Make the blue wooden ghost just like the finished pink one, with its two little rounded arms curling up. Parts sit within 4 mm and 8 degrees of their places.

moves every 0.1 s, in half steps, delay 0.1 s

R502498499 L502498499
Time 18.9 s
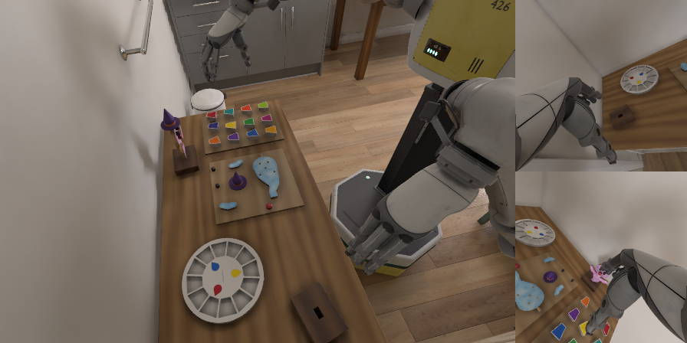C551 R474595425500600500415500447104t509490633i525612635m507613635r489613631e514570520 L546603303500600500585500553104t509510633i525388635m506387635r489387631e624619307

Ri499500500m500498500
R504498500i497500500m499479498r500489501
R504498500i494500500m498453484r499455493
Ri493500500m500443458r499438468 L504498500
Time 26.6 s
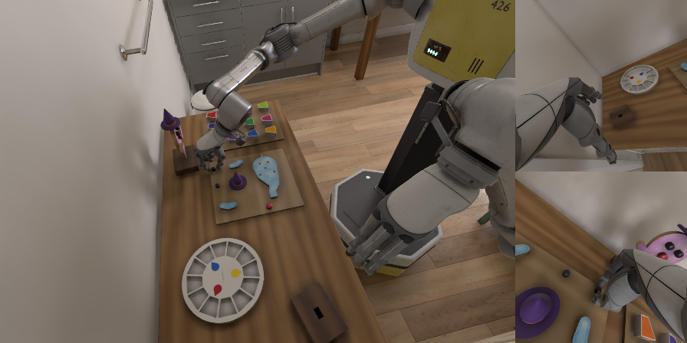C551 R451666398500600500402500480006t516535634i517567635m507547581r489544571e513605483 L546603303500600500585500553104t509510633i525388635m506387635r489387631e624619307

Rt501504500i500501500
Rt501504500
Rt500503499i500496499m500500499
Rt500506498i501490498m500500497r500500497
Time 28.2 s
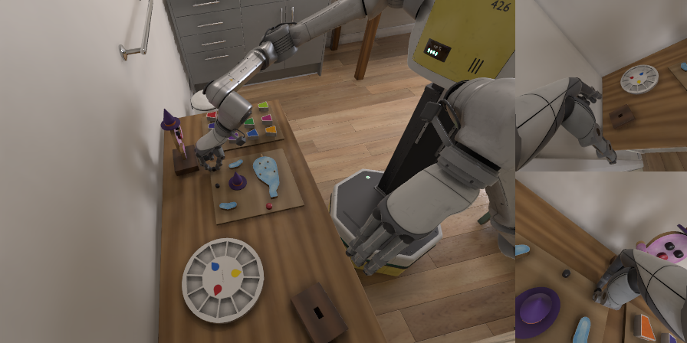C551 R452666398500600500402500480001t517538634i517564636m507548571r489545563e513605483 L546603303500600500585500553104t509510633i525388635m506387635r489387631e624619307

R504474500t500505498
R509462501
R522456502500494500500
R538458505500484500500
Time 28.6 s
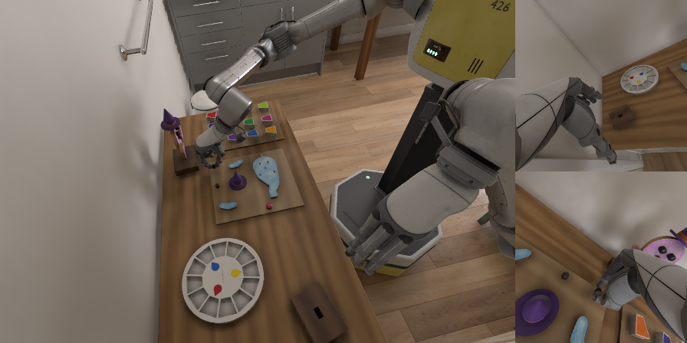C551 R452662398500600500402500480001t517539634i517564636m507548572r489545563e512603485 L546603303500600500585500553104t509510633i525388635m506387635r489387631e624619307

R550464507499478498500
R554470507499476498500t500506499i501494498
R560478507499476498500t500507498i501493497m500500499r500500499
R564486506500476500500t500508498i502492497m500501498r500501498e508502531
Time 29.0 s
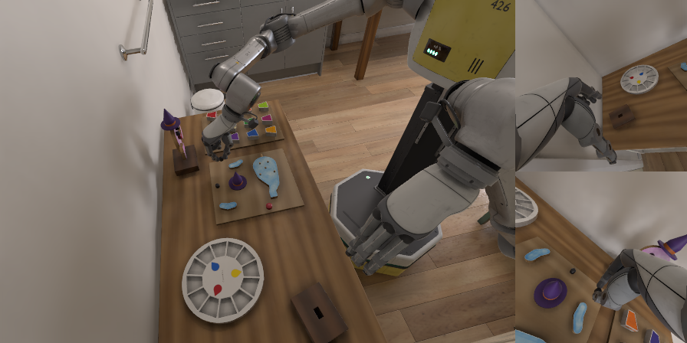C551 R461654399500600500406500466001t517539634i517564636m507548572r489545563e511600492 L546603303500600500585500553104t509510633i525388635m506387635r489387631e624619307

R566492505502474499500t500510497i501491497m500501497
R565498503501474497500t500511496i501491497r500501498
R568502504499476498500t500506498i501495499m500500498
R568502504499476498500t499494502i499507502m499499502r500499502
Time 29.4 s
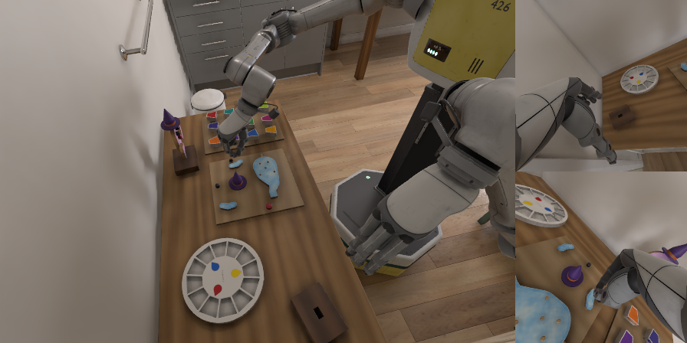C551 R474652400500600500413500450000t518545632i518558633m507549569r489546561e513599499 L546603303500600500585500553104t509510633i525388635m506387635r489387631e624619307

R480496499500508500500t499497502i499503502m499498512r500497511
Rt500500502i499500502
Rt500503501m500500507
Rt501504500i501494500
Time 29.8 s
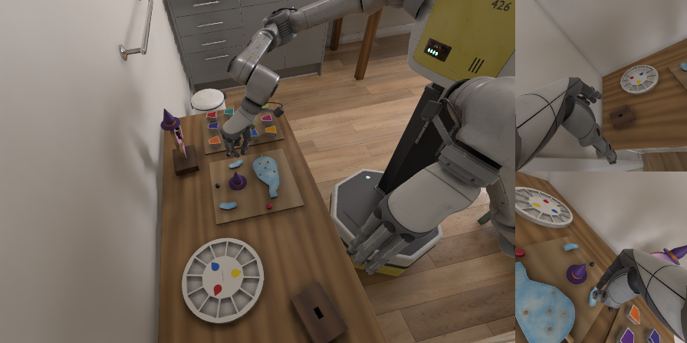C551 R475652400500600500414500449000t517542634i517561636m507546579r489543570e513599500 L546603303500600500585500553104t509510633i525388635m506387635r489387631e624619307

Rt501504499i501495499
Rt501509497i502490497m500500498r500500498
Rt501513495i502487495m500500496r500500497
Rt501513495i502487495r500500497
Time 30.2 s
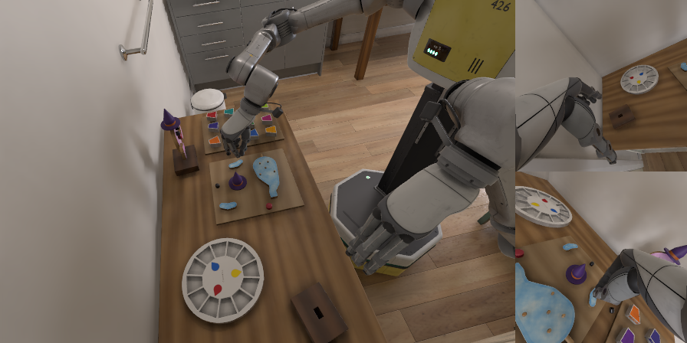C551 R475652400500600500414500449000t518545635i518557636m507547579r489543571e513599500 L546603303500600500585500553104t509510633i525388635m506387635r489387631e624619307

Rt501512496m500500497r500500497
Rt501511497i502490497m500500498
Rt499499500i500505501m500500499
Rt496478503i498528503m500500502r500500501
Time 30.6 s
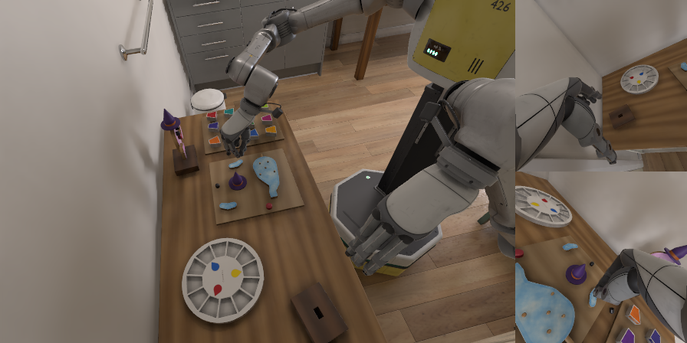C551 R475653400500600500414500449000t518546634i518557636m507547575r489543567e513599500 L546603303500600500585500553104t509510633i525388635m506387635r489387631e624619307

Rt493462503i498544501m500500504r500500503
Rt493459500i499544497m500500502r500500504
Rt495469496m500500502r500500503
Rt497480496i500512497m500500502
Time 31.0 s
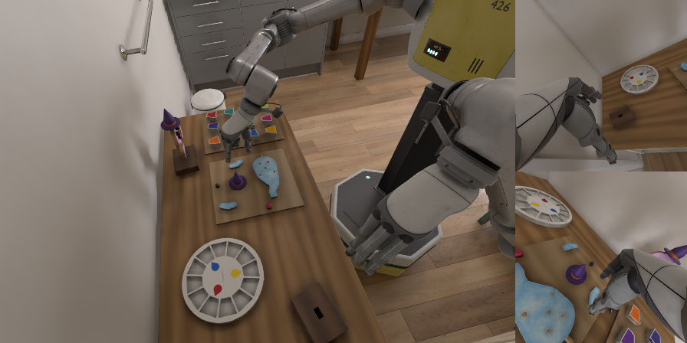C551 R475653400500600500414500449047t512510637i516600638m507547578r489543570e513599500 L546603303500600500585500553104t509510633i525388635m506387635r489387631e624619307

Ri500505499
hold
Rt500499500i500499500
R499498496500498500500t501504501i500497501
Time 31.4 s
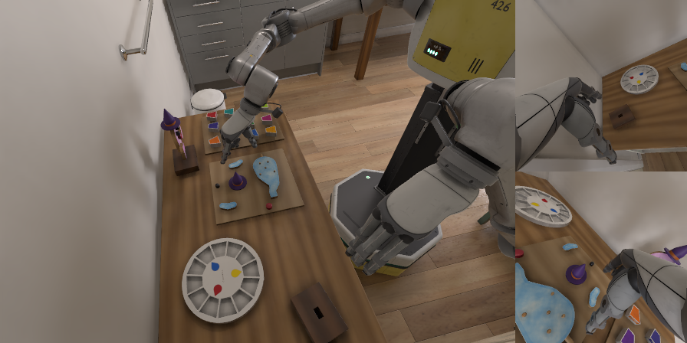C551 R475653400500600500414500449072t509491633i516611635m507547580r489543571e513599500 L546603303500600500585500553104t509510633i525388635m506387635r489387631e624619307

R495498493500496500500t501508500i500495500
R489498487500494500500t502510501i500493500
R483498483500494500500i500491499
R475498480500492500500t501503499i500491499
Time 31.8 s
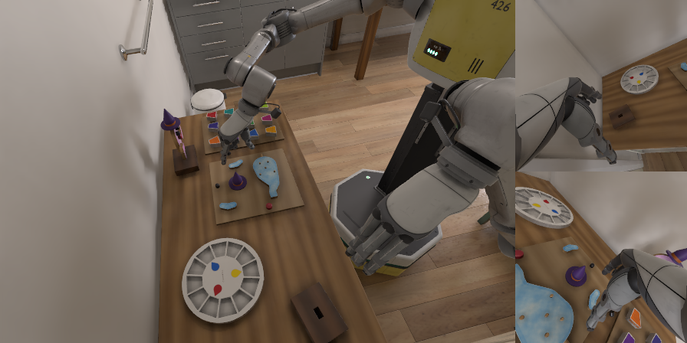C551 R474652399500600500415500447061t510498635i516603636m507547580r489543571e512599498 L546603303500600500585500553104t509510633i525388635m506387635r489387631e624619307

R470498473500488500500t501503499i500491496
R468496472500488500500t501506499i500491493
R469496473498488501500t502509495i500491490e495506465
R470496473498488501500t502509493i500491492
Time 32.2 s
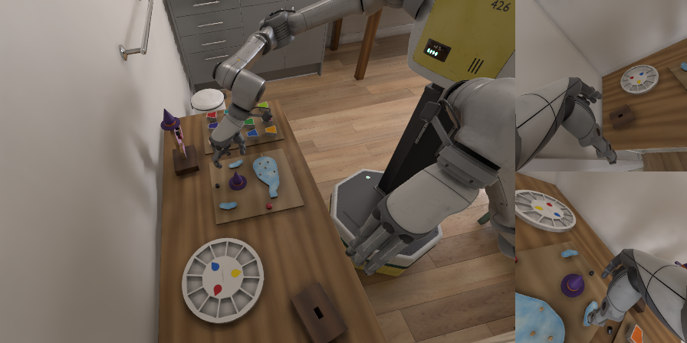C551 R467653393501600501419501441047t511505634i516589631m507547580r489543571e511598493 L546603303500600500585500553104t509510633i525388635m506387635r489387631e624619307

R471502475499488503500t502509491i500491496
R475506473499490503500t502509492i501490499
R479512474498490501500t502509495i501495500
R484520476500490500500t502508498i501495500
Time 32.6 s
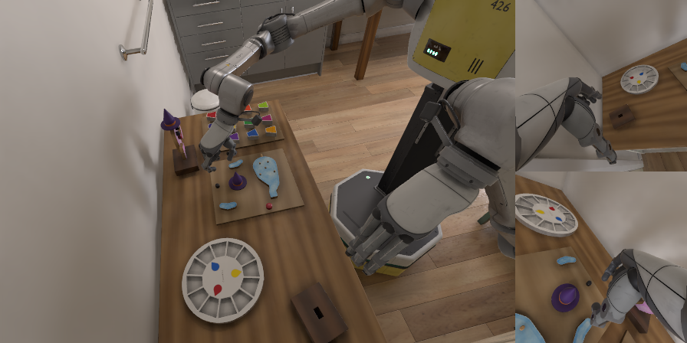C551 R461653387500600500425500434028t514518624i517577624m507547580r489543571e510598486 L546603303500600500585500553104t509510633i525388635m506387635r489387631e624619307

R489526476500490500500t501506500i500496500
R494526479499492503500t501505500
R495524482499492503500
R498518488
